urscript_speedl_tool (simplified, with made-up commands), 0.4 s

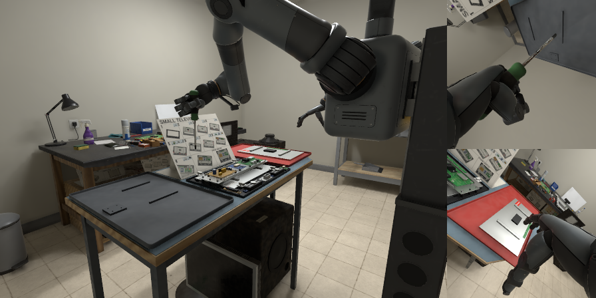R 503 186 1374, 0 100 0, -83 0 55, 96, tips 17 -26 116, 31 121 114, 6 122 115, -20 122 111. L -147 47 784, -54 20 -82, 72 -38 -58, 0, tips 23 -36 94, 25 -45 67, 6 -41 67, -13 -37 60. Base. Camera 370, 0 22 98, 100 1 0

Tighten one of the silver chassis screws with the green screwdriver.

right: speedl(in_tool([0.000, 0.000, 0.000, 0.00, 0.00, 0.00]), a=5)
right: rq_move(0)
right: set_thumb([0.000, 0.000, 0.000])
right: set_index([0.000, 0.000, 0.000])
right: set_middle([0.000, 0.000, 0.000])
right: set_ring([0.000, 0.000, 0.000])
left: speedl(in_tool([0.015, 0.004, -0.007, -0.09, 0.05, -0.03]), a=5)
left: rq_move(255)
left: set_thumb([0.000, 0.000, 0.000])
left: set_index([0.000, 0.000, 0.000])
left: set_middle([0.000, 0.004, -0.006])
left: set_ring([0.000, -0.003, -0.002])
set_base([0.000, 0.000, 0.000])
